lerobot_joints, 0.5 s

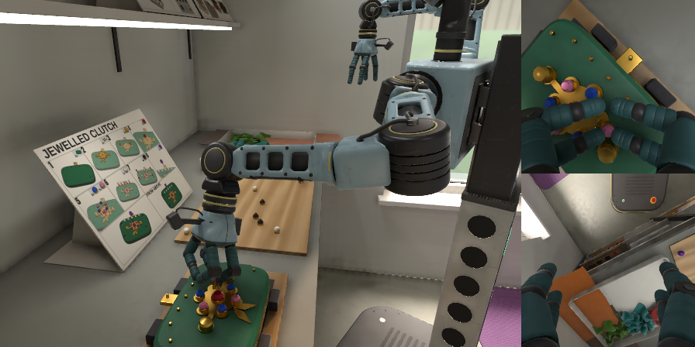R joints -1 140 24 115 -37 84 123, 365 -248 327, 0 0 -100, 0 100 0, 112, tips 19 -66 131, 19 66 131, -19 66 131, -19 -66 131. L joints 99 119 -109 108 -120 83 -25, 234 651 60, -9 37 -92, 94 -27 -20, 3, tips 19 9 109, 19 -10 109, -19 -11 110, -19 11 110. Torso joints 633. Base. Camera -167 1001 476, 58 -73 -36, -78 -62 0
{"right_j1.pos": -1.2, "right_j2.pos": 140.2, "right_j3.pos": 23.6, "right_j4.pos": 114.9, "right_j5.pos": -36.7, "right_j6.pos": 83.7, "right_j7.pos": 123.5, "right_grip.pos": 100, "right_thumb_x.pos": 18.6, "right_thumb_y.pos": -65.8, "right_thumb_z.pos": 131.2, "right_index_x.pos": 18.6, "right_index_y.pos": 65.7, "right_index_z.pos": 131.2, "right_middle_x.pos": -18.6, "right_middle_y.pos": 65.7, "right_middle_z.pos": 131.2, "right_ring_x.pos": -18.6, "right_ring_y.pos": -65.7, "right_ring_z.pos": 131.2, "left_j1.pos": 98.6, "left_j2.pos": 119.0, "left_j3.pos": -108.6, "left_j4.pos": 107.8, "left_j5.pos": -120.2, "left_j6.pos": 83.0, "left_j7.pos": -24.5, "left_grip.pos": 3, "left_thumb_x.pos": 18.6, "left_thumb_y.pos": 9.0, "left_thumb_z.pos": 109.3, "left_index_x.pos": 18.6, "left_index_y.pos": -10.3, "left_index_z.pos": 109.1, "left_middle_x.pos": -18.6, "left_middle_y.pos": -11.0, "left_middle_z.pos": 109.8, "left_ring_x.pos": -18.6, "left_ring_y.pos": 11.0, "left_ring_z.pos": 109.9, "t1.pos": 632.7, "forward.pos": 0.0, "left.pos": 0.0, "turn_left.pos": 0.0}

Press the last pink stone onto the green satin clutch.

{"right_j1.pos": -1.2, "right_j2.pos": 140.2, "right_j3.pos": 23.6, "right_j4.pos": 114.9, "right_j5.pos": -36.7, "right_j6.pos": 83.7, "right_j7.pos": 123.5, "right_grip.pos": 100, "right_thumb_x.pos": 18.6, "right_thumb_y.pos": -65.8, "right_thumb_z.pos": 131.2, "right_index_x.pos": 18.6, "right_index_y.pos": 65.7, "right_index_z.pos": 131.2, "right_middle_x.pos": -18.6, "right_middle_y.pos": 65.7, "right_middle_z.pos": 131.2, "right_ring_x.pos": -18.6, "right_ring_y.pos": -65.7, "right_ring_z.pos": 131.2, "left_j1.pos": 98.6, "left_j2.pos": 119.0, "left_j3.pos": -108.6, "left_j4.pos": 107.7, "left_j5.pos": -120.2, "left_j6.pos": 83.0, "left_j7.pos": -24.5, "left_grip.pos": 0, "left_thumb_x.pos": 18.6, "left_thumb_y.pos": 5.3, "left_thumb_z.pos": 107.5, "left_index_x.pos": 18.6, "left_index_y.pos": -4.6, "left_index_z.pos": 106.6, "left_middle_x.pos": -18.6, "left_middle_y.pos": -5.7, "left_middle_z.pos": 106.1, "left_ring_x.pos": -18.6, "left_ring_y.pos": 5.7, "left_ring_z.pos": 106.3, "t1.pos": 632.7, "forward.pos": -0.1, "left.pos": 0.1, "turn_left.pos": 0.0}
